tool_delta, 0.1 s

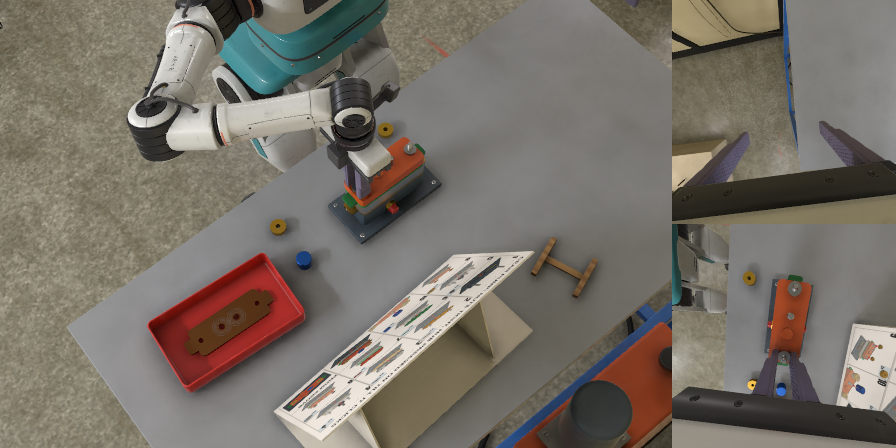R -49 1528 814, 0 100 0, 61 0 -79, 21. L 511 1503 1215, 0 100 0, -76 0 -65, 128. Base. Camera 2562, -5 90 43, 100 6 0

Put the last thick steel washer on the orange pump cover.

R500499500500500500520 L500500500 B500500500
